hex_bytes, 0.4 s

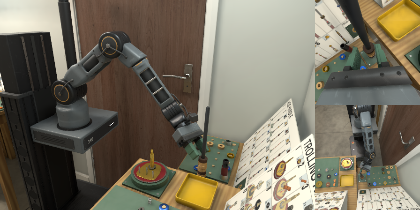R 153 446 676, 48 56 -67, -81 0 -59, 40. Base. Camera 567, 0 37 93, 100 -1 0

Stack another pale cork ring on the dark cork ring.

60849770993B80672B862800800800
